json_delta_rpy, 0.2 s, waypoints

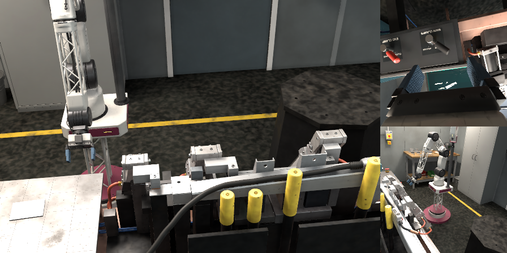R 585 35 814, 79 0 -62, 1 100 0, 94. Camera 2111 384 2010, -82 7 -57, 10 99 -2

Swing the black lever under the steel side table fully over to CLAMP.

{"arm": {"position": {"x": -16.3, "y": -1.8, "z": 7.0}, "rotation": {"roll": 0.0, "pitch": 0.0, "yaw": -0.1}}}
